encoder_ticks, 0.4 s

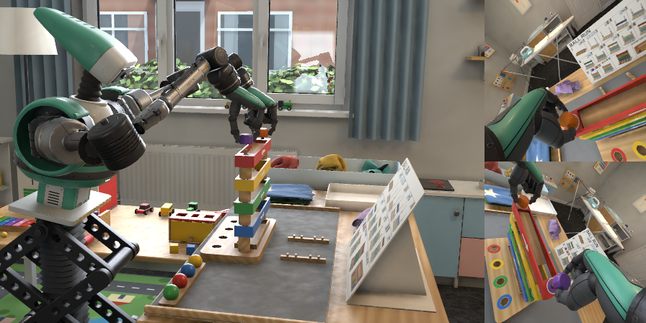R joints 104 42 -61 102 82 -87 24, 526 -95 335, 0 0 -100, 82 57 0, 18, tips 15 23 124, 15 68 125, 7 45 63, -10 43 56, -22 42 51. L joints 133 56 -99 110 81 -81 60, 536 184 314, 0 0 -100, -100 -9 0, 19, tips 16 -23 124, 15 -69 125, 7 -45 74, -10 -42 65, -21 -40 60. Torso joints 186. Base. Camera 731 -1541 549, -14 97 -19, 99 15 1
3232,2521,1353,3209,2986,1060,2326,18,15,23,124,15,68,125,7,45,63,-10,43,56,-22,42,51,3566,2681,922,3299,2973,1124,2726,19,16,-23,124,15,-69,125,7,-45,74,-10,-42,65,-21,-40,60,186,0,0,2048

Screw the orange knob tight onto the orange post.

3232,2520,1353,3208,2985,1060,2326,3,16,31,122,16,59,123,7,45,63,-10,43,56,-22,42,51,3565,2682,922,3298,2973,1125,2725,2,7,-36,122,24,-56,122,6,-44,73,-10,-42,65,-21,-40,60,186,0,0,2048
